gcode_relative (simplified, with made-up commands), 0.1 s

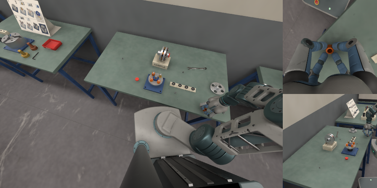R 142 -322 26, 0 0 -100, 92 -39 0, 26, tips 0 -23 157, 22 0 156, 0 21 156, -21 0 156. Base. Camera 0 158 684, 42 -4 -91, -9 -100 0

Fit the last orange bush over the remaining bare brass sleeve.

G91 G1 X0.0 Y0.0 Z0.0 A0.0 B0.0 C0.0 S24.0
M100 (thumb) 0.0 3.0 -0.1
M100 (index) -3.1 0.0 1.0
M100 (middle) 0.0 -2.6 1.0
M100 (ring) 2.6 0.0 1.0
